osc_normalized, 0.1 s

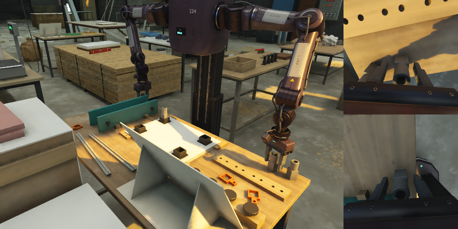R 95 -376 40, 0 0 -100, -99 14 0, 56. L 235 544 41, 0 0 -100, -40 -92 0, 56. Base. Camera 1128 744 625, -70 -58 -42, -65 76 1

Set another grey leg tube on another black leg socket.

[0.000, 0.000, 0.000, 0.000, 0.000, 0.000, 0.71, 0.001, 0.000, 0.002, 0.000, 0.000, 0.000, 0.71, 0.000, 0.000, 0.000]
